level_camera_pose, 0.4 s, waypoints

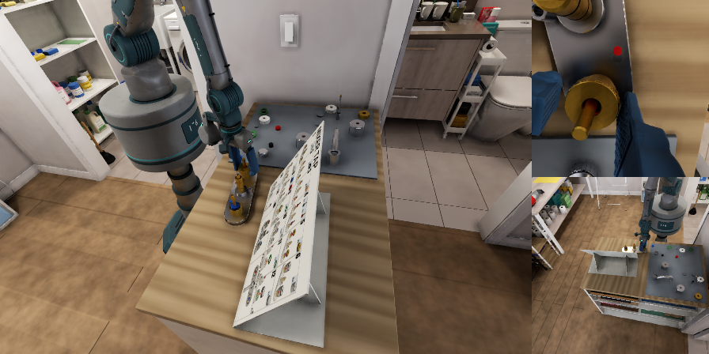R -135 569 638, 0 100 1, -85 0 53, 54. Base. Camera 615, -6 70 71, 100 8 0
R466642410500600501415500553054 B500500500

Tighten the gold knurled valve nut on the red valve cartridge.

R465642407499600501401499511054
